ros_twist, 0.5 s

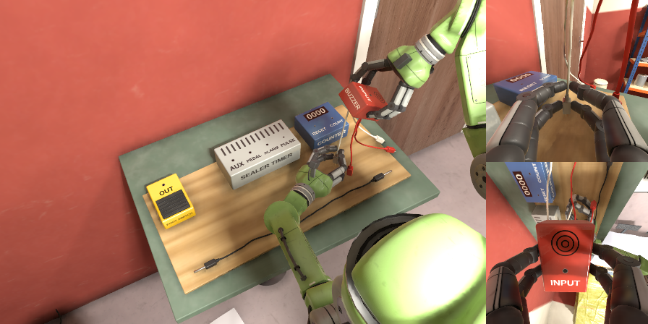R 504 -135 281, 23 62 -75, -97 9 -23, 63, tips 19 -41 146, 18 38 146, -18 37 146, -18 -42 146. L 529 -92 78, 40 -91 -8, -91 -40 0, 2, tips 18 10 146, 18 -8 145, -18 -13 147, -18 13 147. Base. Camera 25 379 956, 56 -23 -80, -47 -88 -8

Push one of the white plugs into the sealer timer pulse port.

right_twist: {linear: {x: 0.000, y: 0.000, z: 0.007}, angular: {x: 0.00, y: 0.00, z: 0.00}}
right_gripper: {position: 0.048}
right_thumb: {thumb_x: 0.000, thumb_y: 0.000, thumb_z: 0.000}
right_index: {index_x: 0.000, index_y: 0.000, index_z: 0.000}
right_middle: {middle_x: 0.000, middle_y: 0.000, middle_z: 0.000}
right_ring: {ring_x: 0.000, ring_y: 0.000, ring_z: 0.000}
left_twist: {linear: {x: 0.000, y: 0.000, z: 0.000}, angular: {x: 0.00, y: 0.00, z: 0.00}}
left_gripper: {position: 0.002}
left_thumb: {thumb_x: 0.000, thumb_y: 0.002, thumb_z: 0.001}
left_index: {index_x: 0.000, index_y: -0.007, index_z: 0.003}
left_middle: {middle_x: 0.000, middle_y: -0.006, middle_z: 0.003}
left_ring: {ring_x: 0.000, ring_y: 0.004, ring_z: 0.001}
cmd_vel: {linear: {x: 0.000, y: 0.000}, angular: {z: 0.000}}
